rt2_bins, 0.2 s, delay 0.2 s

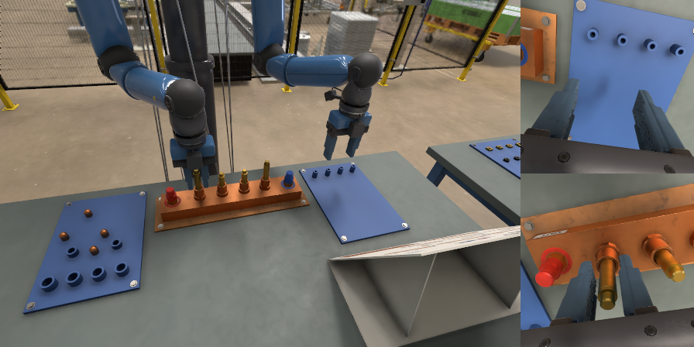R 412 -23 87, 0 0 -100, -1 100 0, 28. L 407 367 124, 1 0 -100, -1 100 0, 60. Base. Camera 912 -15 539, -72 22 -65, 25 97 5

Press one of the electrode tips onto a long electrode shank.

0 142 126 128 128 128 128 180 128 128 128 128 128 128 92 128 128 128
